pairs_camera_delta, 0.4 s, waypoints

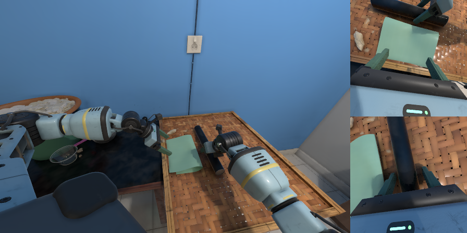R 182 180 628, -10 41 91, 99 -7 14, 68. L -38 135 571, 66 55 51, 17 55 -82, 100. Camera 537, 0 -83 -55

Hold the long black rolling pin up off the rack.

R: position x=+0 y=-1 z=-1 rotation rx=+0.1 ry=+0.1 rz=+0.0 grip=-39 | L: position x=+0 y=+0 z=+0
